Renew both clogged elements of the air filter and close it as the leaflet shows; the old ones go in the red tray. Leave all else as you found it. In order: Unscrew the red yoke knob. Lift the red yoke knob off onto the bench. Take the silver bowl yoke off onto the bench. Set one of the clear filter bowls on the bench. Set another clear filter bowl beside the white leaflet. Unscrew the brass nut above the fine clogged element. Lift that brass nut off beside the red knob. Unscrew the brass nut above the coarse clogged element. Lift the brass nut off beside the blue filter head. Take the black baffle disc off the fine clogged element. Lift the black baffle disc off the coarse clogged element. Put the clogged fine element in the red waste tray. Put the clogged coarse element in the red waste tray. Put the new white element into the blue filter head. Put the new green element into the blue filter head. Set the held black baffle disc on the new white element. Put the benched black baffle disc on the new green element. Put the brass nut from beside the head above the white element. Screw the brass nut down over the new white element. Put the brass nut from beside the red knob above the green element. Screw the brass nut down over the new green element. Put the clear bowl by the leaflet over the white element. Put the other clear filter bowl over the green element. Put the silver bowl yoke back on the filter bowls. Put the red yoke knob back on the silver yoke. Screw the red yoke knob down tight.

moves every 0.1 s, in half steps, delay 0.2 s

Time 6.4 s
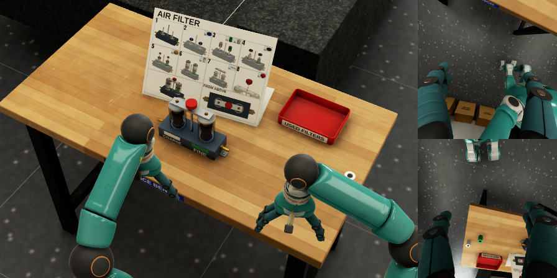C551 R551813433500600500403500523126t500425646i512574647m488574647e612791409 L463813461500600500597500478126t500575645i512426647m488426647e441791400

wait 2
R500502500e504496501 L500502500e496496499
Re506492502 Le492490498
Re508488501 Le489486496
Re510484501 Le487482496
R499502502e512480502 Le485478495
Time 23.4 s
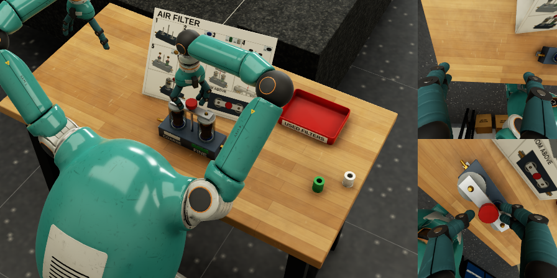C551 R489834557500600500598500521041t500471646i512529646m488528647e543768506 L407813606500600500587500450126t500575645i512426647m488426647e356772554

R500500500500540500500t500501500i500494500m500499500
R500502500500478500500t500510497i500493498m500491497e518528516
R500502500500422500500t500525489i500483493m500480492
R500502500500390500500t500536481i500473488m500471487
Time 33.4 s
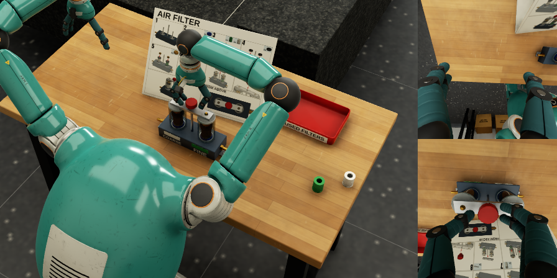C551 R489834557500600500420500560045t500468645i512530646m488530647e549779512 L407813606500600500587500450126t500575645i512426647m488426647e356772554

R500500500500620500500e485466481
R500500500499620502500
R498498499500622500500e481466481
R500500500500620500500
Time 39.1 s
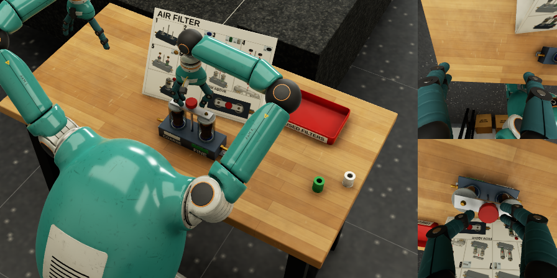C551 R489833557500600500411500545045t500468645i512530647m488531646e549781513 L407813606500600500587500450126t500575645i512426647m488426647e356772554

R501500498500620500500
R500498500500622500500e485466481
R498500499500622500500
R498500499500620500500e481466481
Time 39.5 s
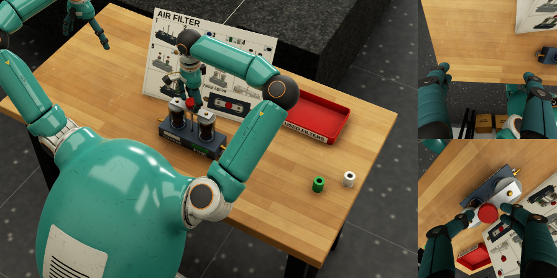C551 R489833557500600500479500598045t500468645i512530647m488531646e547774509 L407813606500600500587500450126t500575645i512426647m488426647e356772554

R498500499500618500500
R499498502500616500500e488482490
R499500502500614500500e497496497
R500502500500614500500t500502500i500497500m500497500e502502501
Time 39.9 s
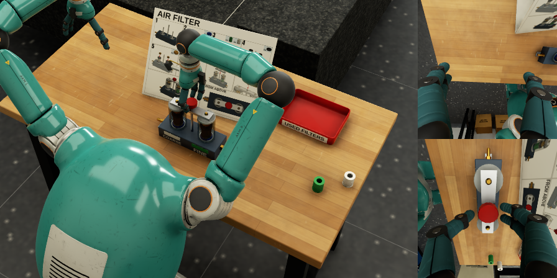C551 R489833557500600500562500578045t500468645i512530647m488531646e543768506 L407813606500600500587500450126t500575645i512426647m488426647e356772554

R500500500500618500500t500511500i500488500m500489500
R499498502500614500500m500488500
R499500502500576500500t500511500i500490500m500489500e491490495
R499502502501524498500t500508498i500494498m500494498e505508506
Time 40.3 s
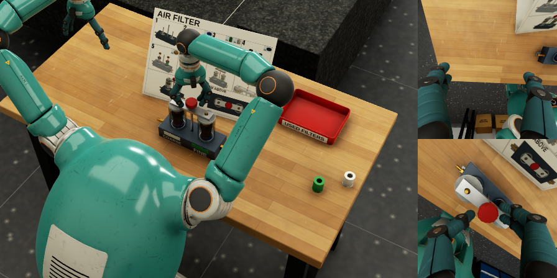C551 R489833557500600500600500504034t500474645i512524647m488525647e542766505 L407813606500600500587500450126t500575645i512426647m488426647e356772554

R498502499500462500500t500522491i500482493m500484494e528544525
R500502500500414500500t500533482i500473487m500474488e542572540
R503500499500392500500t500535479i500469485m500471486
R503500499500386500500t500537478i500467485m500469486
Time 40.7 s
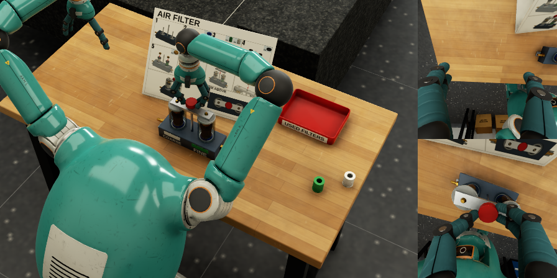C551 R489833557500600500600500502027t500478645i512522647m488522646e546774510 L407813606500600500587500450126t500575645i512426647m488426647e356772554

R502498501500386500500t500537479m500470487
R502498501500386500500
R502498501500386500500e506516508
R502498501500386500500
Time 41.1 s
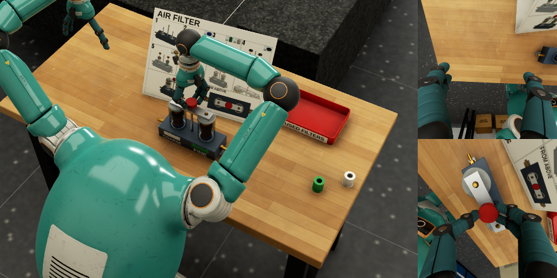C551 R489833557500600500566500575025t500479644i512521646m488521646e550783514 L407813606500600500587500450126t500575645i512426647m488426647e356772554

R502498501500386500500e505520510
R502498501500386500500
R502496501500388500500
R500496500498388499500e502524513
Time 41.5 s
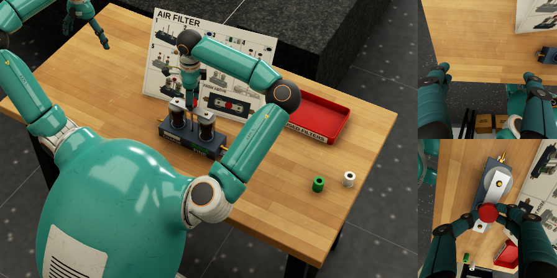C551 R489833557500600501488500599025t500479644i512521646m488521646e551787516 L407813606500600500587500450126t500575645i512426647m488426647e356772554

R499496502498388499500
R499496502500386500500e501520511
R500496500500386500500e502504501
R500496500500386500500e497498501
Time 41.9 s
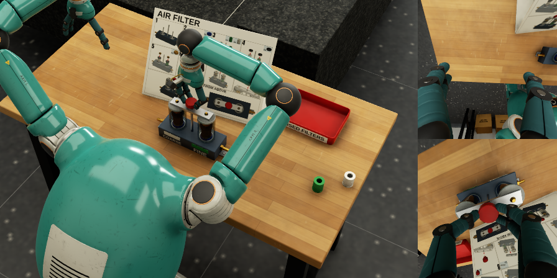C551 R490833557500600500419500558025t500479644i512521646m488521646e551793519 L407813606500600500587500450126t500575645i512426647m488426647e356772554

R498496499500386500500e496492499
R498496499500386500500
R498496499501388498500e496504505
R498496499501386498500e496492499
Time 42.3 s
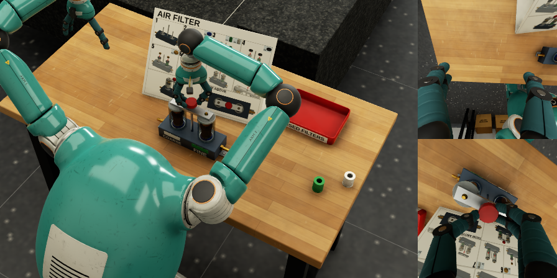C551 R490833558499600500403499478025t500479644i512521646m488521646e551793519 L407813606500600500587500450126t500575645i512426647m488426647e356772554

R498496499500386500500e496492499
R498496499500386500500e496492499
R498496499500386500500e498496499
R501496498500388500500e500500500
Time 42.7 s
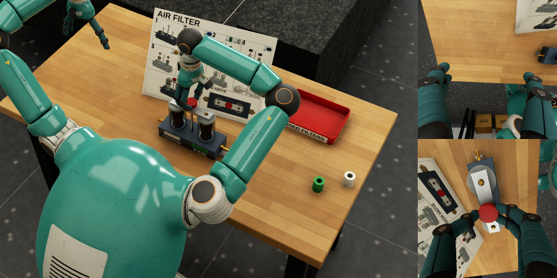C551 R489833558499600500451499413025t500479644i512521646m488521646e551792519 L407813606500600500587500450126t500575645i512426647m488426647e356772554

R500500500500388500500e499502502
R499500502500392500500
R498496499500428500500
R500494500500472500500
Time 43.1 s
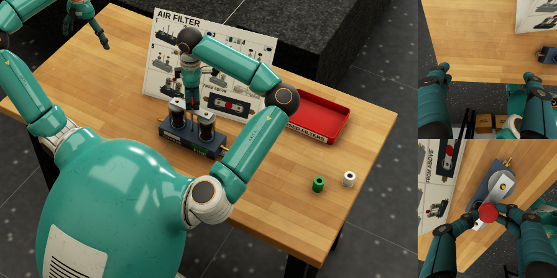C551 R489832558500600500532500405025t500479644i512521646m488521646e551793520 L407813606500600500587500450126t500575645i512426647m488426647e356772554

R500494500t500535481i500469486m500471488
Rt500530485i500473488m500476490
Rt500526488i500476491m500479492
hold
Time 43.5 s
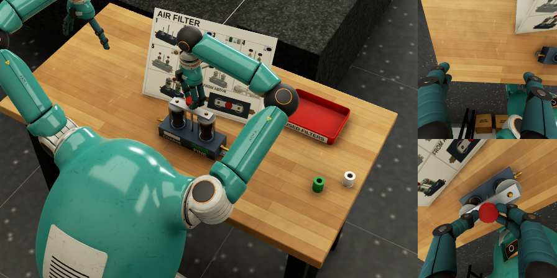C551 R489831558500600500552500414025t500479644i512521646m488521646e550794520 L407813606500600500587500450126t500575645i512426647m488426647e356772554

Rt500525489i500477491m500480492
R502496501500510500500t500522491i500479492m500482494
R502492501500524500500t500520492i500480493m500483494e499482491
R502486501500548500500t500519493i500482494m500485495
R501480498500570500500t500518493i500483494
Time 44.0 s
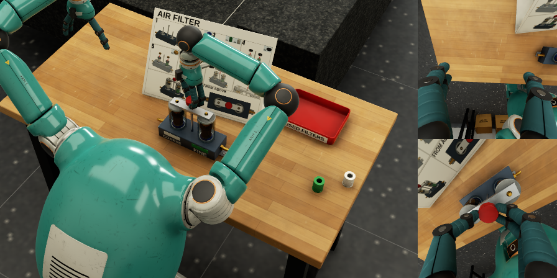C551 R489831558500600500544500410026t500478645i512522647m488521646e550792520 L407813606500600500587500450126t500575645i512426647m488426647e356772554

R506476495500586500500t500519493i500482494
R511476491500596500500t500521491i500481493m500484494e502464475
R517478486500598500500t500523491i500479493m500482494e509462465
R521484479500598500500t500523490i500479492e514468462
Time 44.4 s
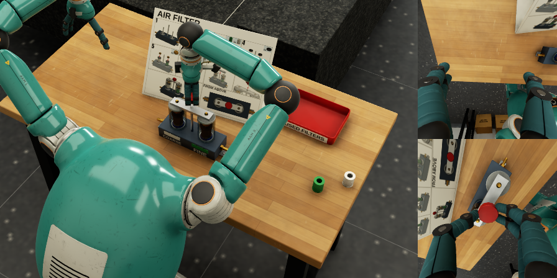C551 R490826557500600500485500401026t500478645i512522647m488521646e550786516 L407813606500600500587500450126t500575645i512426647m488426647e356772554

R527490475500598500500e519474460
R532498470500598500500e523478455
R535504469500598500500e526482452
R535506469498598499500e523484453
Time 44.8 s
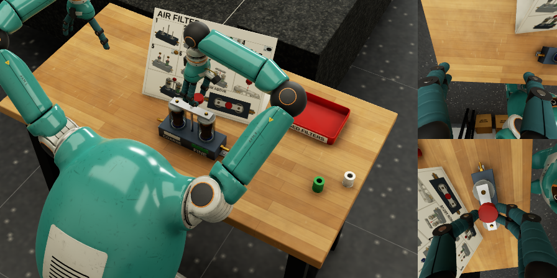C551 R496824552500600500423500436026t500478645i512521647m488521646e554780507 L407813606500600500587500450126t500575645i512426647m488426647e356772554

R533508468500598500500e521484452
R533514468500598500500e522488450
R533516468500598500500e521490452
R532516470500598500500e525504462
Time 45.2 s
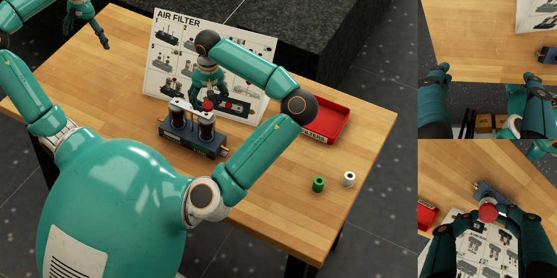C551 R503826545500600501400500503026t500478645i512521647m488521646e560777496 L407813606500600500587500450126t500575645i512426647m488426647e356772554

R533514468500598500500e527510462
R535516469497598501500
R532516470498598499500e525512462
R532518472500598500500
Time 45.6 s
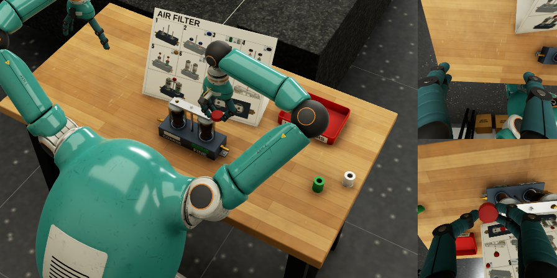C551 R512830538500600500434500575026t500478645i512521647m488521646e565778488 L407813606500600500587500450126t500575645i512426647m488426647e356772554

R531522474500598500500
R529526474500598500500e521518467
R527530475500596500500
R526534477500592500500
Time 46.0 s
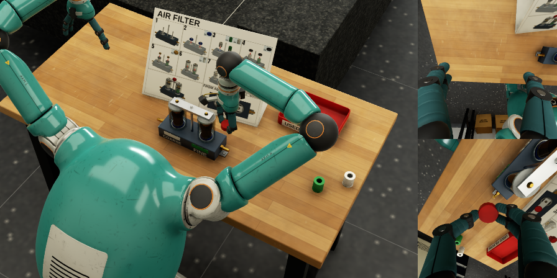C551 R518835532500600500500500600026t500478645i512521647m488521646e570781480 L407813606500600500587500450126t500575645i512426647m488426647e356772554

R521536479500574500500
R519540479498554499500
R519556479498530499500t500520492i500481493m500484495
R522574478500512500500t500515494i500485495m500488496
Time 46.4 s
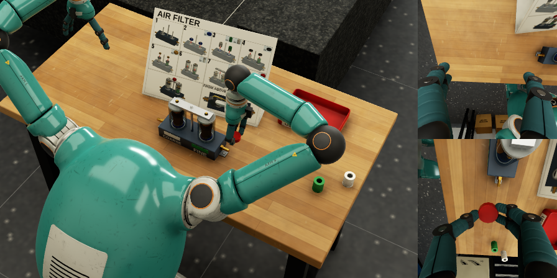C551 R522842528500600500545500589026t500478645i512521647m488521646e573785474 L407813606500600500587500450126t500575645i512426647m488426647e356772554

R521592481e516532482
R515600486t500517494i500484495m500487496e514530494
R509588492
R503568497t500520493i500483494m500486495
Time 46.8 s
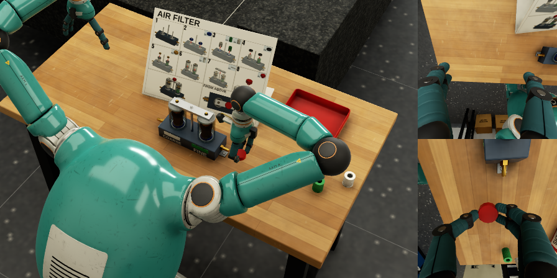C551 R526861524500600500550500587027t500477645i512521647m488521646e577791470 L407813606500600500587500450126t500575645i512426647m488426647e356772554

R500548500t500522491i500481493m500484494
R500532500t500519493i500484494m500486495
R500516500t500507498i500494499m500495499
Rt500499500i500501500m500501500
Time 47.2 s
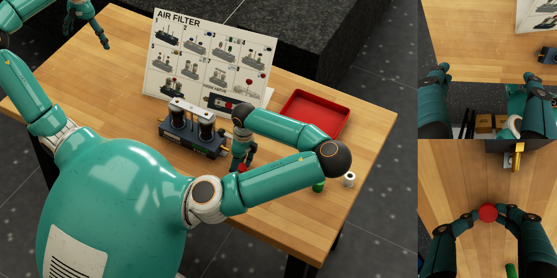C551 R527872524500600500550500587026t500478645i512521647m488521646e578796473 L407813606500600500587500450126t500575645i512426647m488426647e356772554

Rt500498500i500502500m500502500
Rt500497500i500503500m500503500
Rt500496500i500504500m500504500
Rt500493500i500508500m500508500
Rt500495500i500506500m500506500
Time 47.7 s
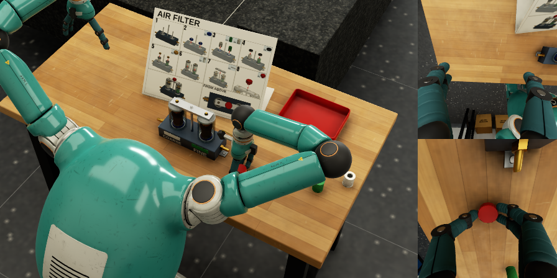C551 R527873524500600500550500587033t500474645i512524647m488524646e579796473 L407813606500600500587500450126t500575645i512426647m488426647e356772554

hold
hold
hold
hold
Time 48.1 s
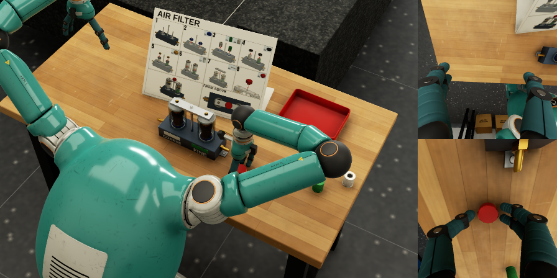C551 R527873524500600500550500587045t500469645i512531647m488530647e579796473 L407813606500600500587500450126t500575645i512426647m488426647e356772554

hold
R500492500
R501480498
R503468499
R503460499
R500462500
R501472498
